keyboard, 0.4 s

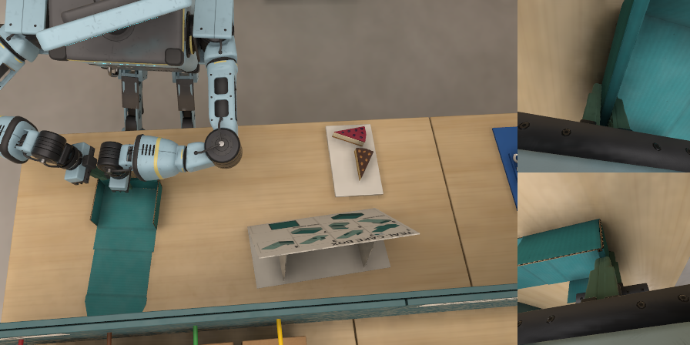R -412 1264 488, 43 90 -3, 3 2 100, 0. L -348 1325 486, 0 100 0, -3 0 -100, 9. Base. Camera 2090, 5 93 37, 100 -5 0

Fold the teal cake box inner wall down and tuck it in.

R> a16 r33 s7 i1 j2 L> x9
